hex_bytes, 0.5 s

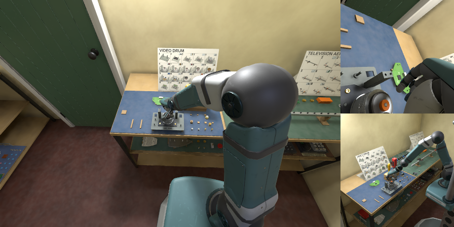R -13 619 480, 10 99 9, -54 -2 84, 27, tips 18 19 117, 15 78 120, 6 44 74. Base. Head 10 53. Camera 729, 0 80 60, 100 0 0

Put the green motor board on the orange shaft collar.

80080080080080080046C7E470C7F280C8C97EA800800800800800800800800
